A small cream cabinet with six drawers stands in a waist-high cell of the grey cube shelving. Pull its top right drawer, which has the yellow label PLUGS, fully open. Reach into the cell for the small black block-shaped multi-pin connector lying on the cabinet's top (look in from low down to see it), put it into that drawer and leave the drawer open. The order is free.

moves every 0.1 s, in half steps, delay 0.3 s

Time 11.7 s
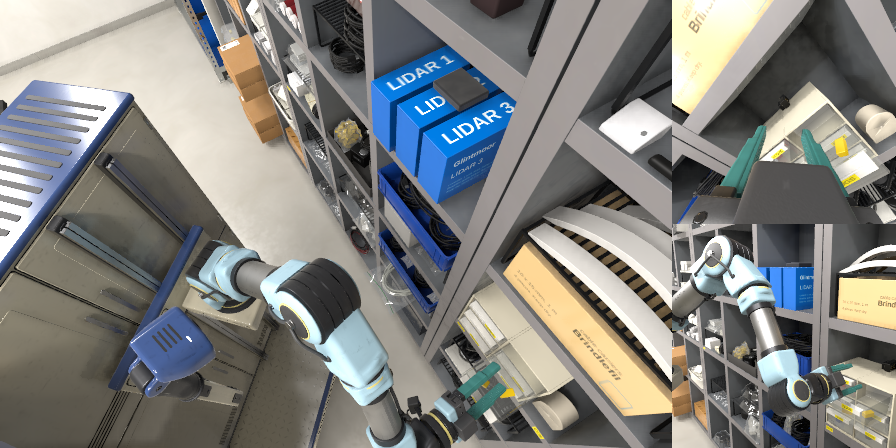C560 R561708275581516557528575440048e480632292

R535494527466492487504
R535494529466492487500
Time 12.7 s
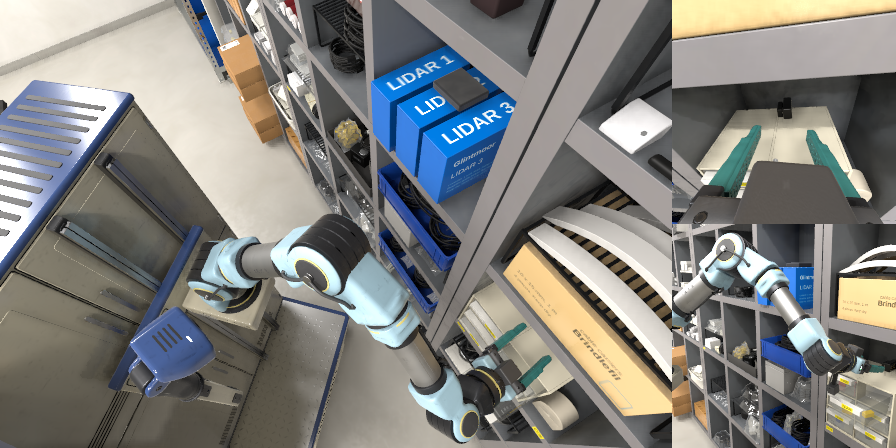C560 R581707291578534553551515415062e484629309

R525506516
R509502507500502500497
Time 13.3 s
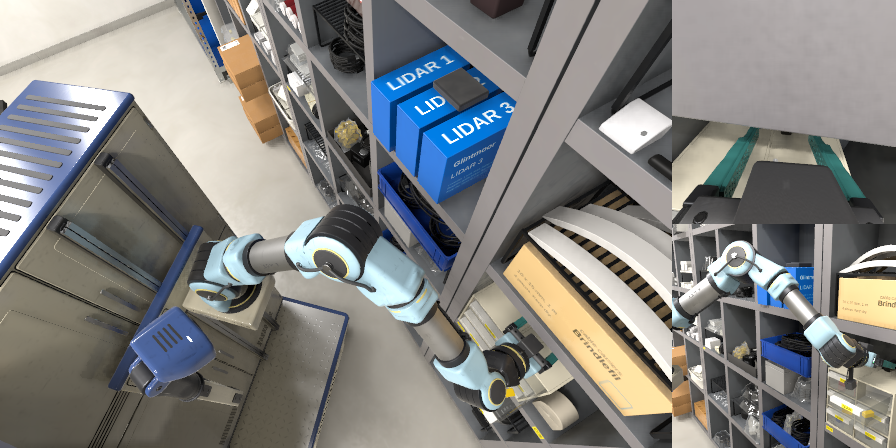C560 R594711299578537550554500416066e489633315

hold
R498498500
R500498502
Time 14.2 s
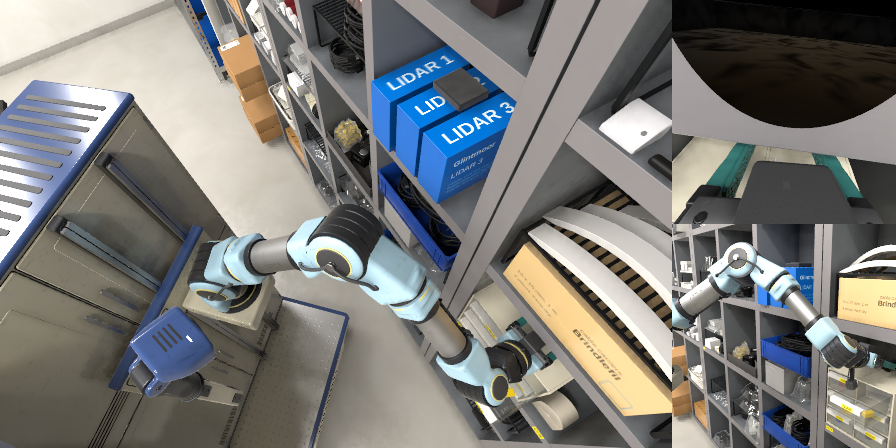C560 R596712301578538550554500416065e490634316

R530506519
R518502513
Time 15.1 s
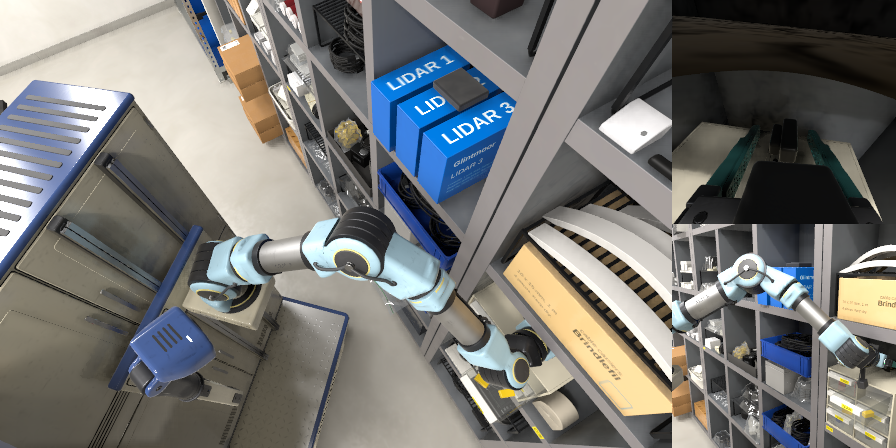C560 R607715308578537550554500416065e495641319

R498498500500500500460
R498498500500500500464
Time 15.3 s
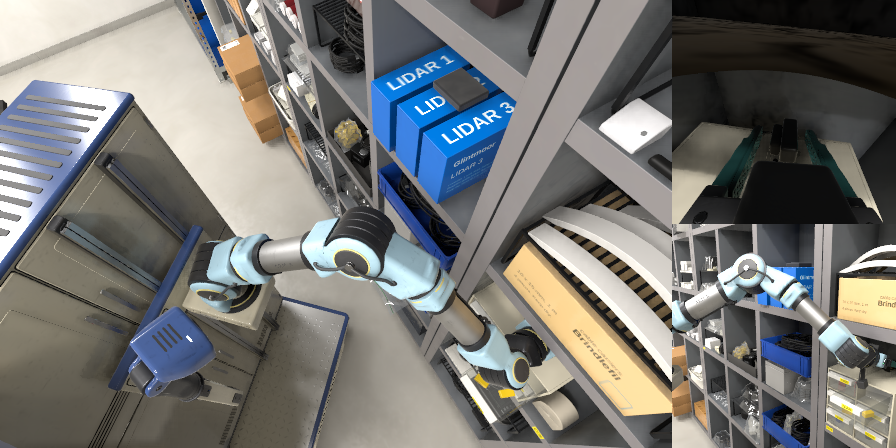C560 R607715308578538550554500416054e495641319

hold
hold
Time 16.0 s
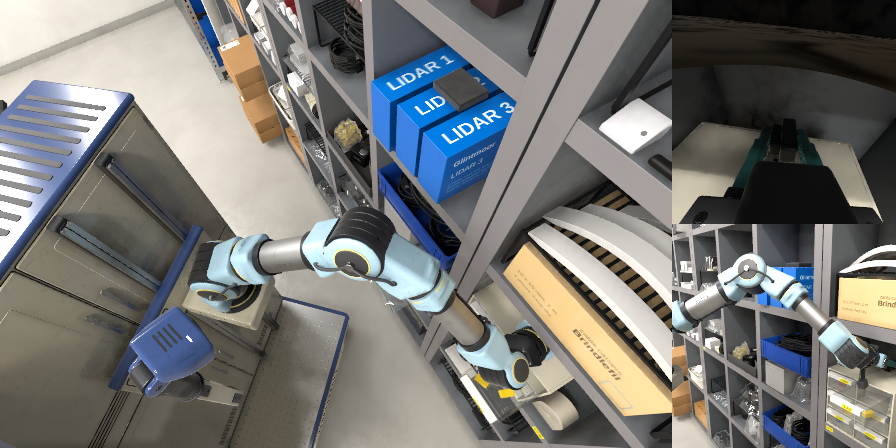C560 R607715308578537550554500416034e495641318

hold
hold
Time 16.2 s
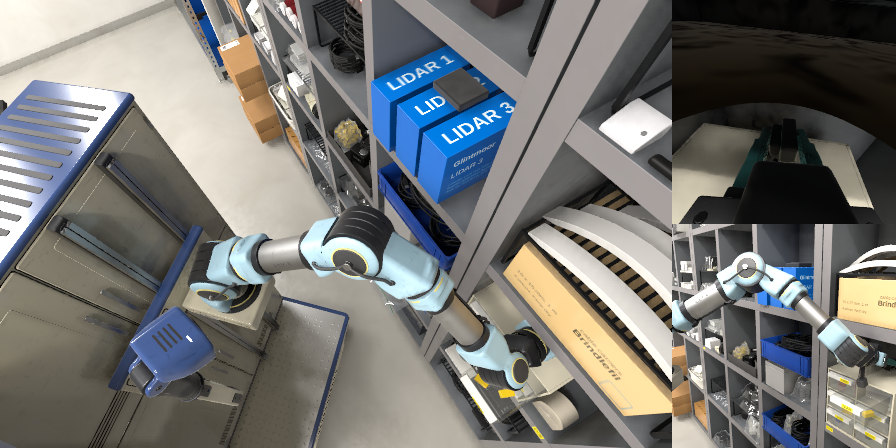C560 R606714307578537550554500416034e495640318

R489496494
R478494487
R466490477500500502500
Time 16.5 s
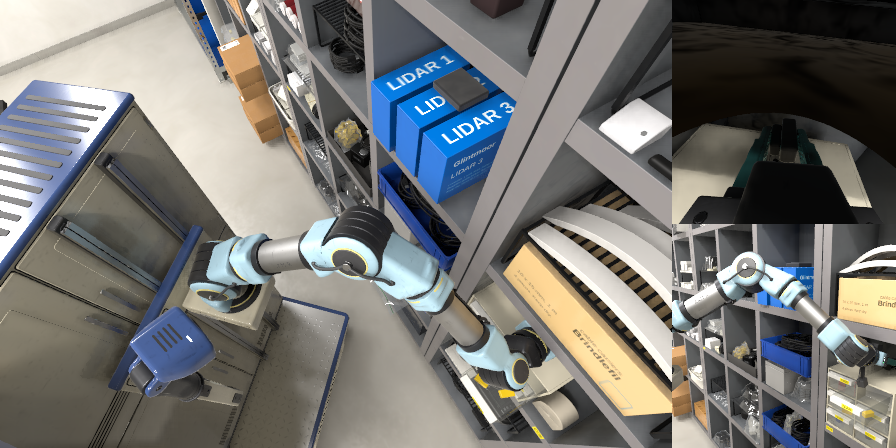C560 R606714307578537550554500416034e495640318

R457488471499500504500
R446488458497502507500
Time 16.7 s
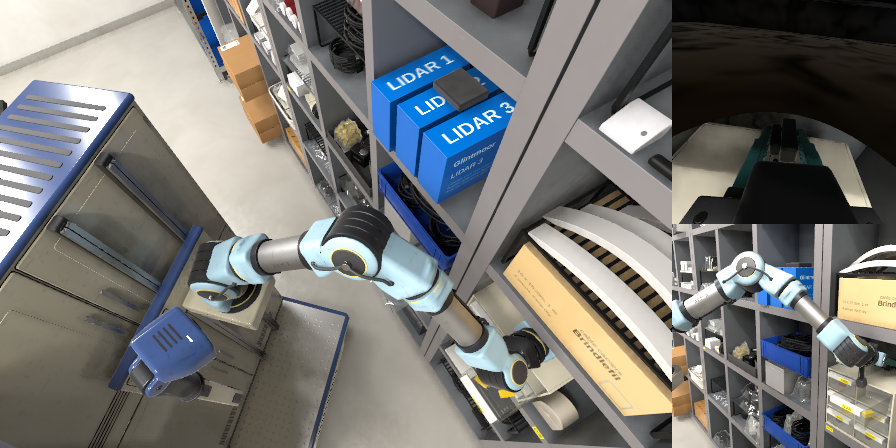C560 R605714306578537550554500416034e494640318

R437488452495502507500
R433490450493500509500
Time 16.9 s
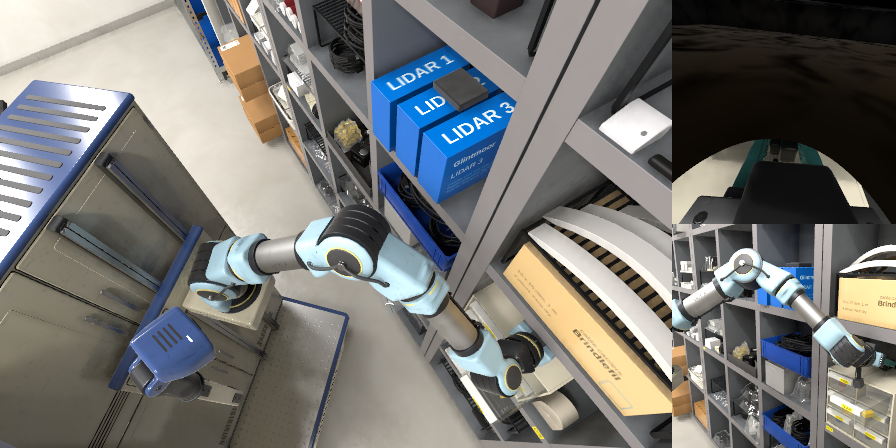C560 R601713304578538550554500416034e493638317

R431492451494500511500e477472494
R431496449494500511500
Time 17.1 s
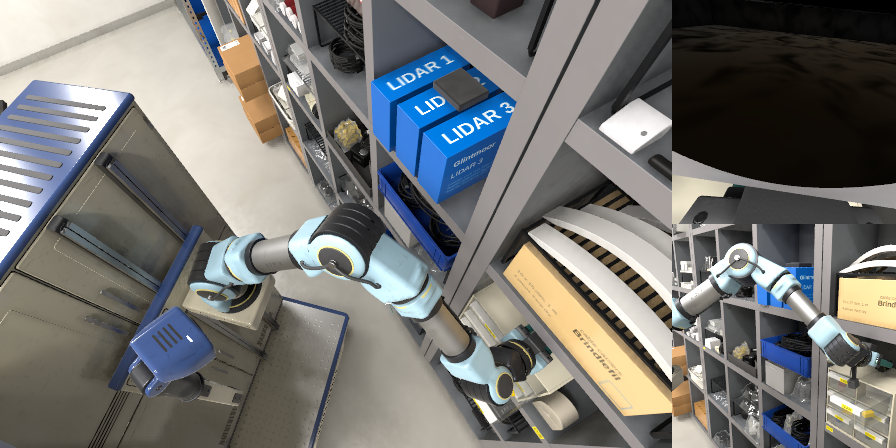C560 R595712299577541549553500415034e490635316

R431498449494500511500
R435500450495502509500
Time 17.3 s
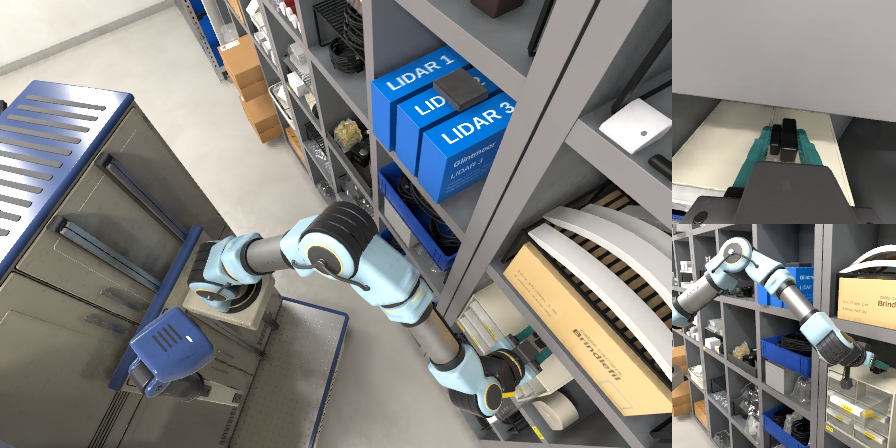C560 R588711294576544548553500415034e487631315

R440502455497502507500
R454512465497500505500
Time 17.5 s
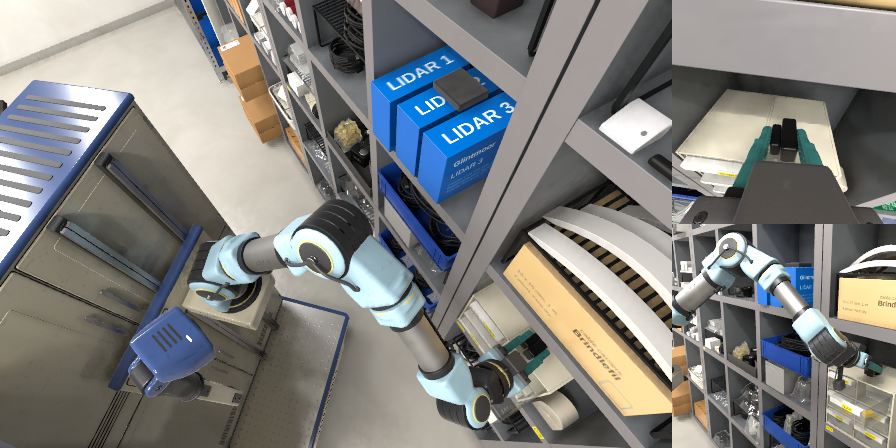C560 R580711289574548546553500415034e485628314

R467524473
R486536488
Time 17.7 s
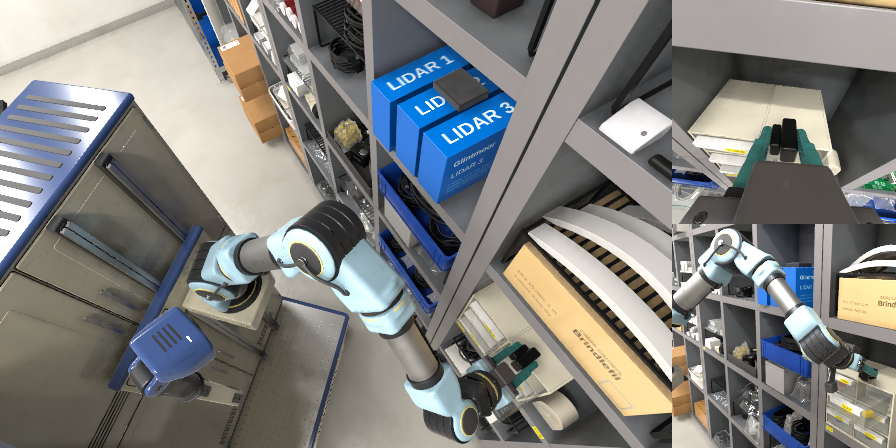C560 R574711283573551545552500415034e483626313

R497540496
R503542504
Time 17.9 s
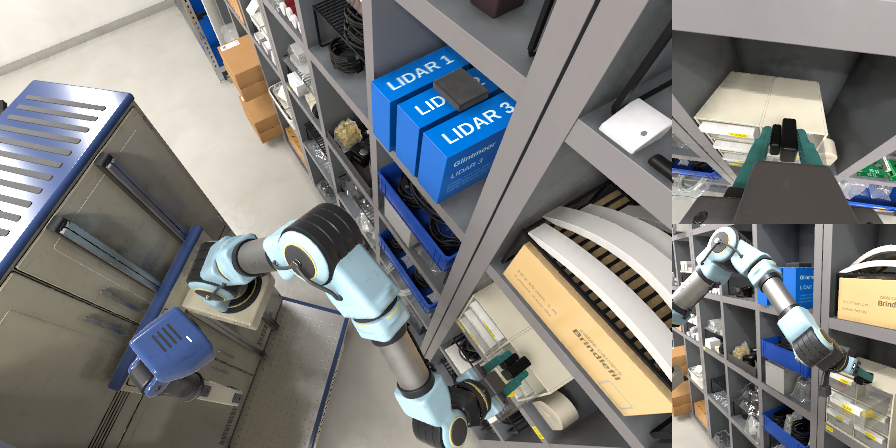C560 R569713280572553544552500415034e481625311

R505542503
R509540507e523526502
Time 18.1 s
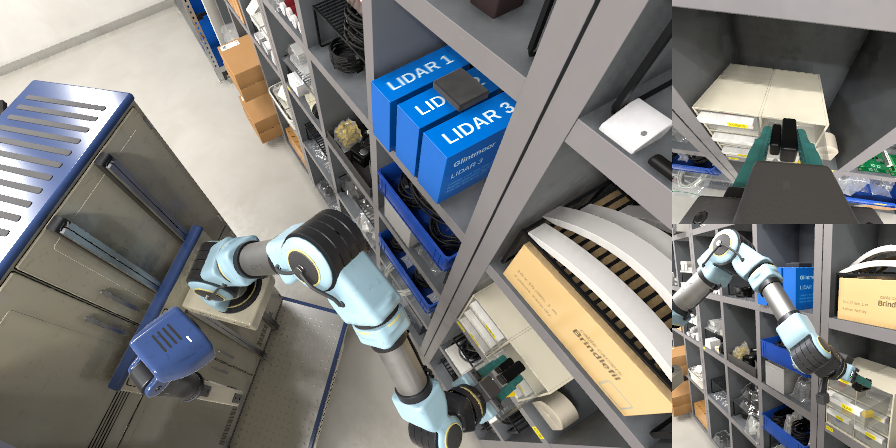C560 R568717279572553544552500415034e482627309

R511536508
R509528507
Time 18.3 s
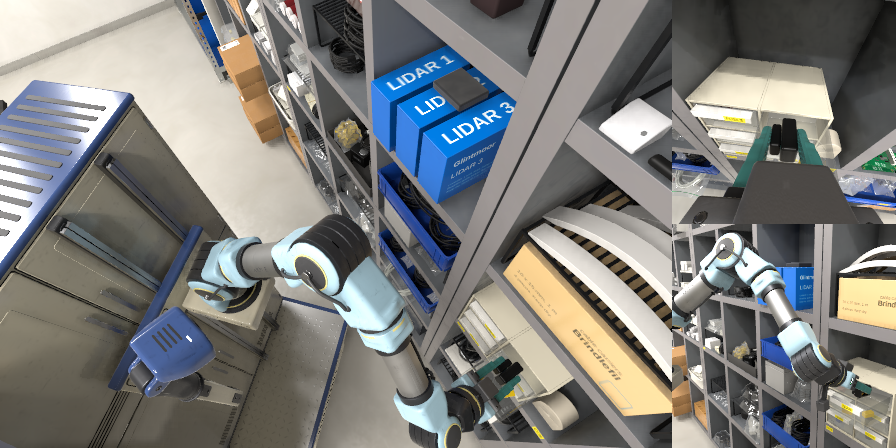C560 R569722279572553544552500415034e484629308

R504518501
R500510500
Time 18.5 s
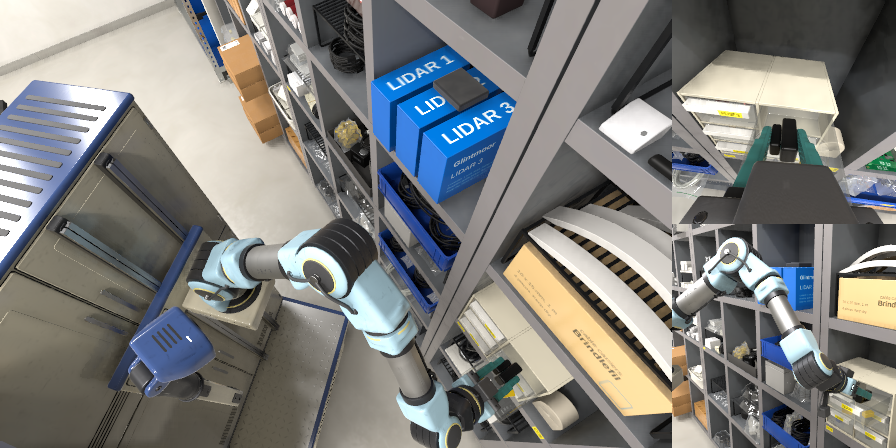C560 R570726280572553544552500415034e486632308

hold
hold
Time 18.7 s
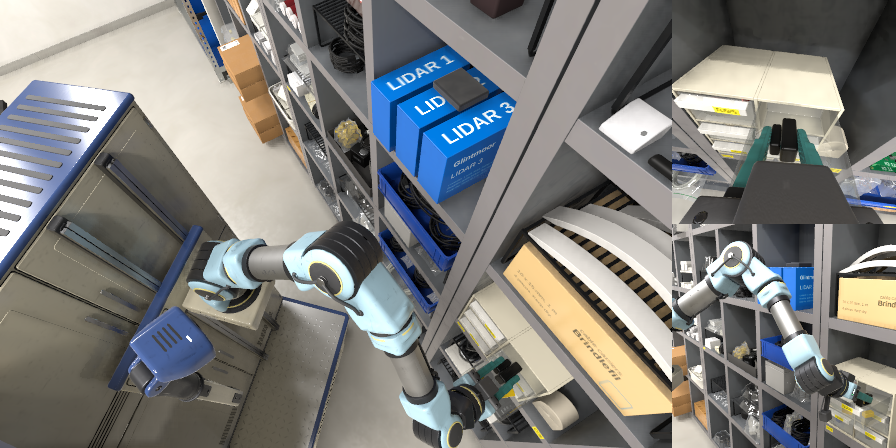C560 R571729280572553544552500415034e488634308

hold
R498498500500500500515
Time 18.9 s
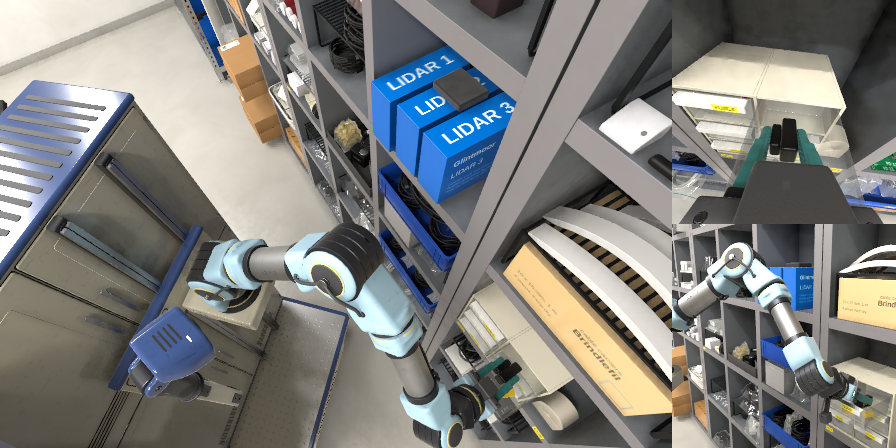C560 R571730280572553544552500415034e489635308

R498498500500500500508
hold
hold
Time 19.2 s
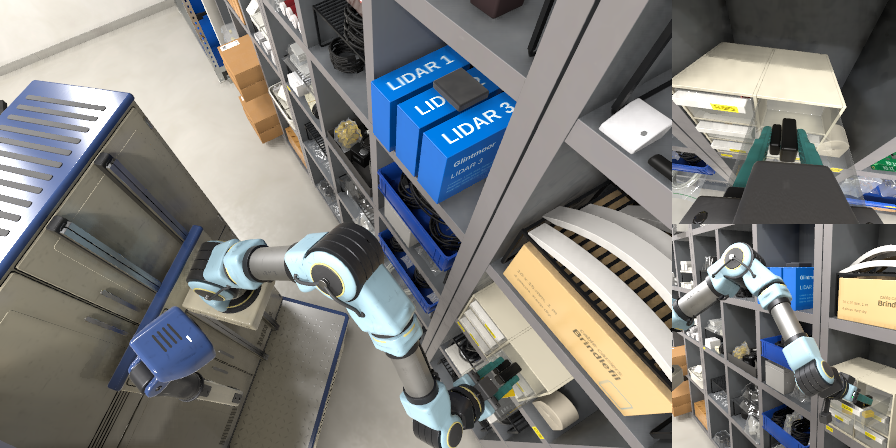C560 R571730280572553544552500415034e489635308

R496492499
R491484493
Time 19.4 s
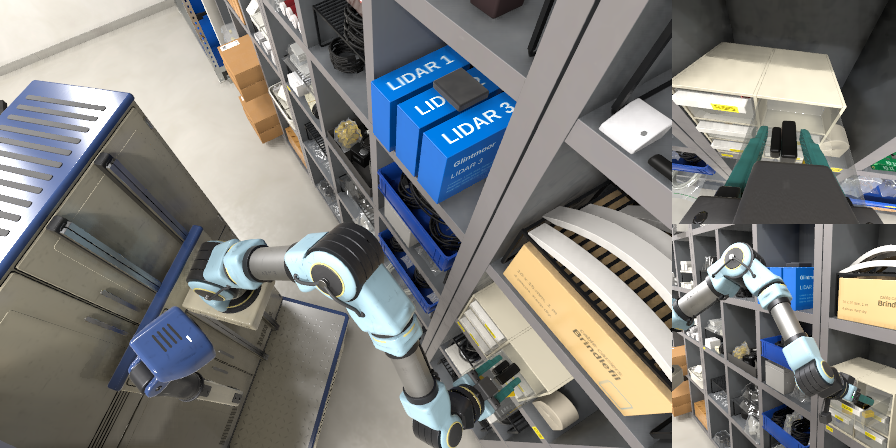C560 R571730280572553544552500415045e489635308

R484472486
R475462482
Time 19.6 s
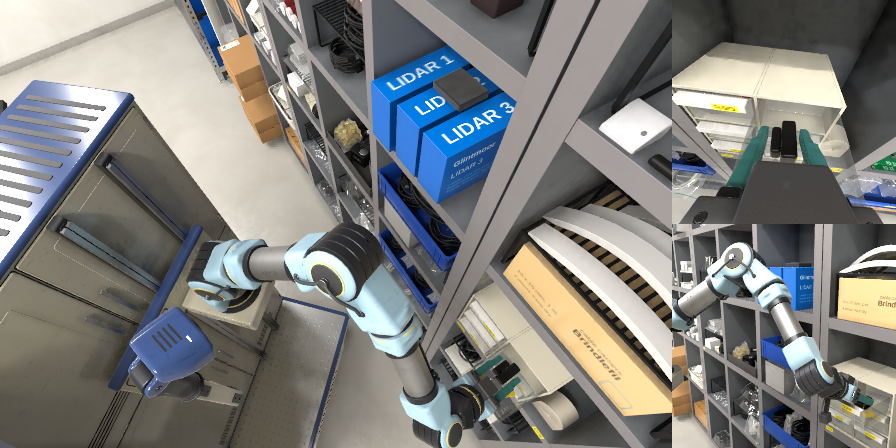C560 R571730280572553544552500415042e489635308

R464448478500500500505
R453440473
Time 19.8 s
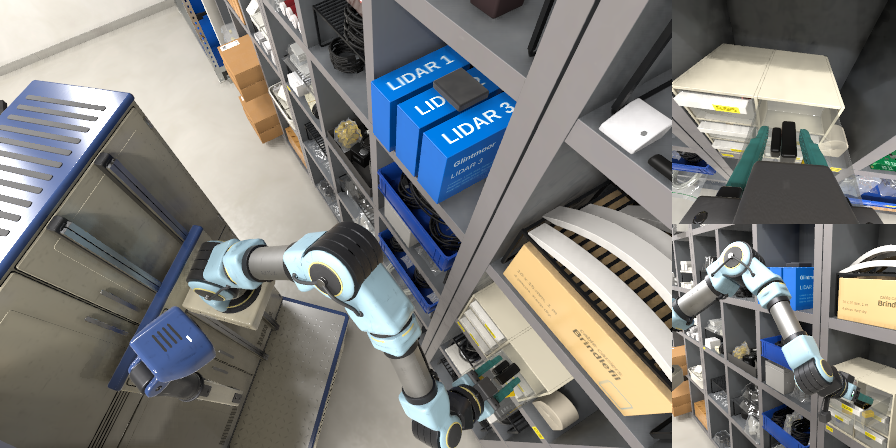C560 R570728280572553544552500415042e488634308

R444436471500500500521
R441442471
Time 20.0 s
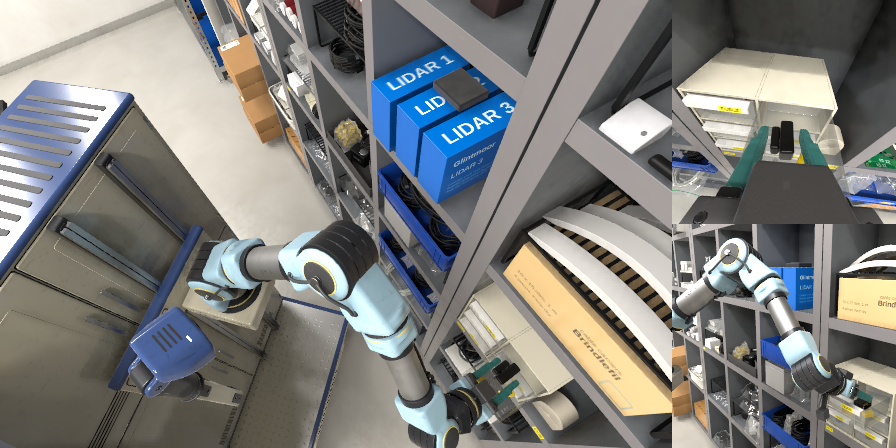C560 R568725278572553544552500415042e486632307

R443450471500500500523
R449456474
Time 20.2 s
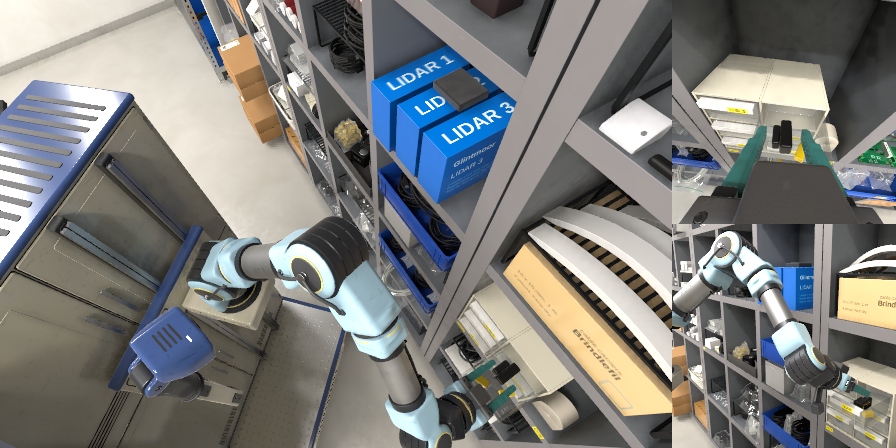C560 R563719275572553544552500415047e482627307

R460466480500498500506
R471476484
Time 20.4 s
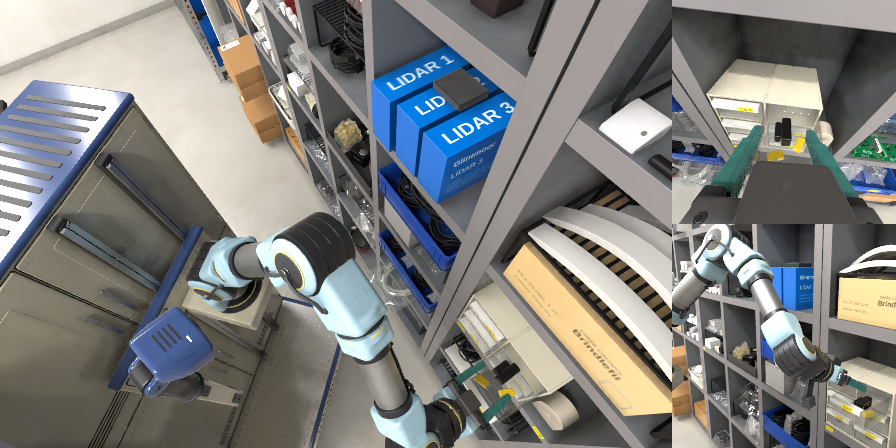C560 R556712272573553544552500414065e477623306

R482486491
hold
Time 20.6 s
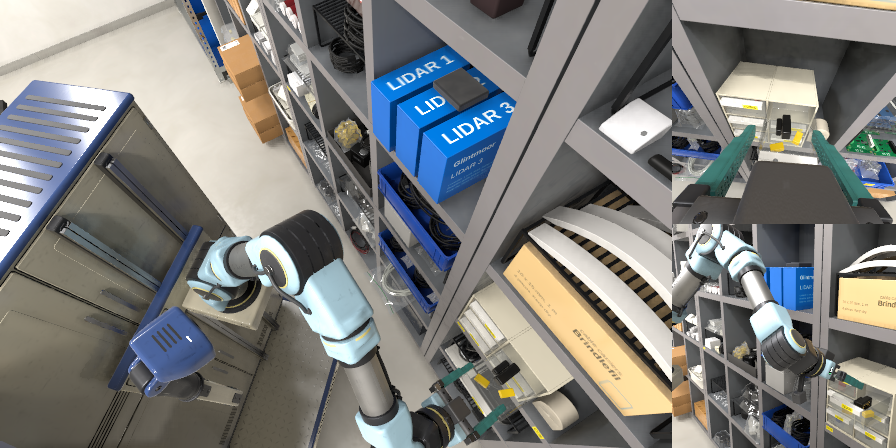C560 R551708269573553544552500414079e473619306

R498498500
hold
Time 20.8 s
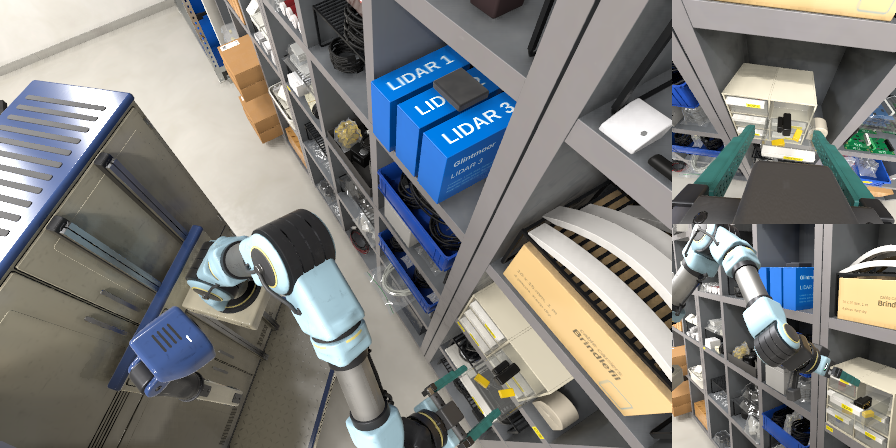C560 R548705267572553544552500415080e471618305

hold
hold
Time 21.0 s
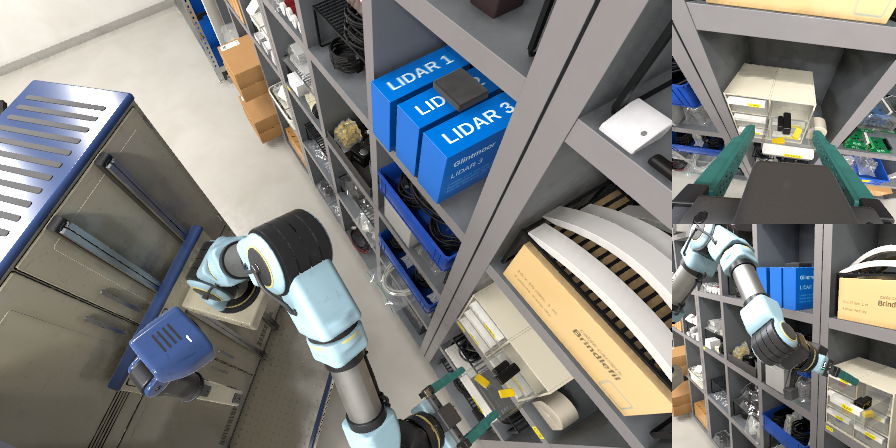C560 R547704267572553544552500415080e471618305

hold
R500500502
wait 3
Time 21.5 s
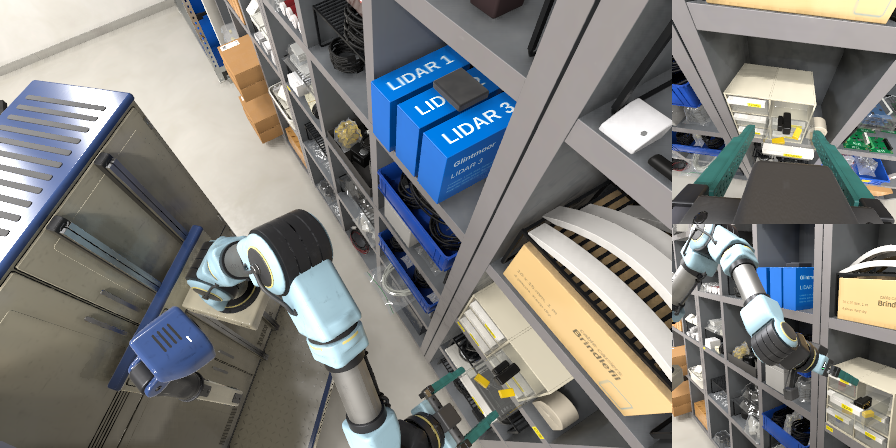C560 R547704267572553544552500415080e471618305

hold
hold
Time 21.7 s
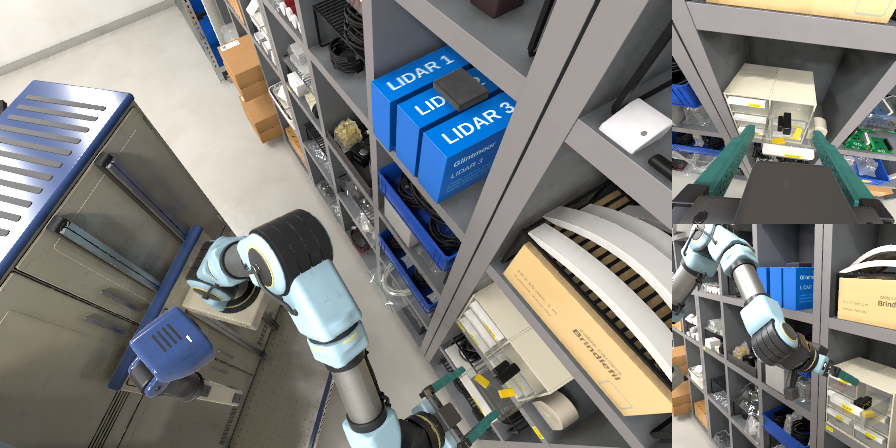C560 R547704267572553544552500415080e471618305

hold
hold
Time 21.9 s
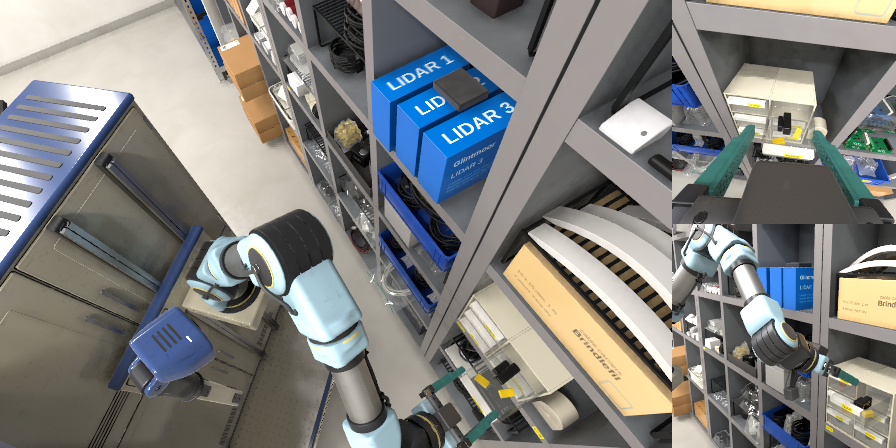C560 R547704267572553544552500415080e471618305

hold
hold
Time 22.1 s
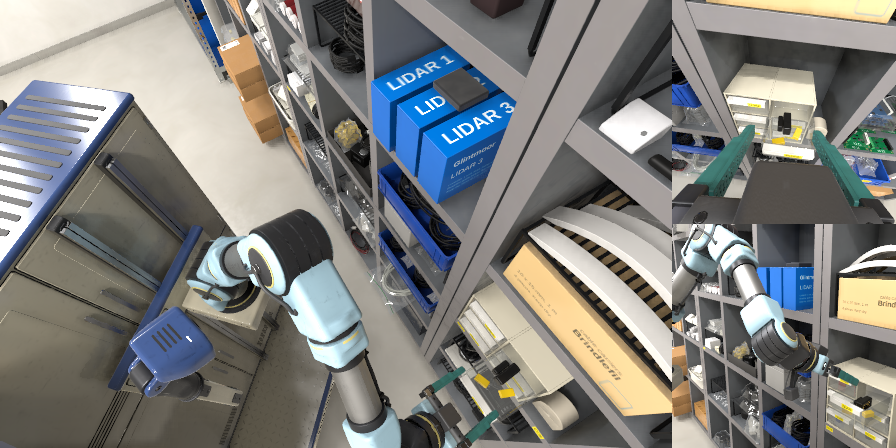C560 R547704267572553544552500415080e471618305

hold
hold
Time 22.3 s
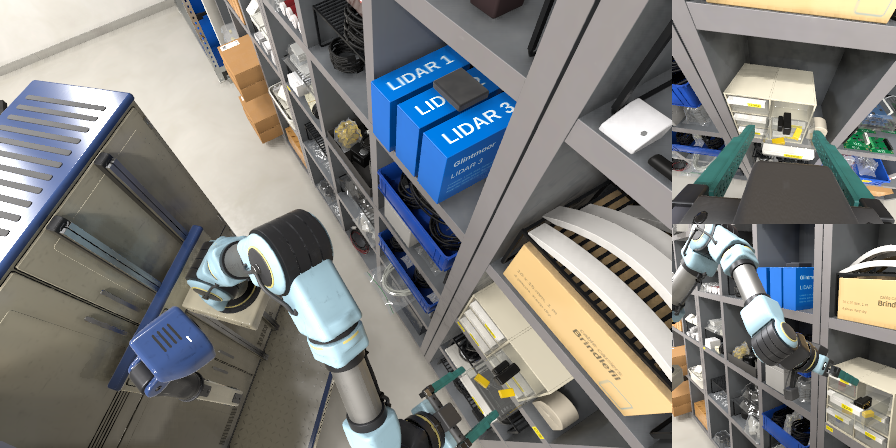C560 R547704267572553544552500415080e471618305

done
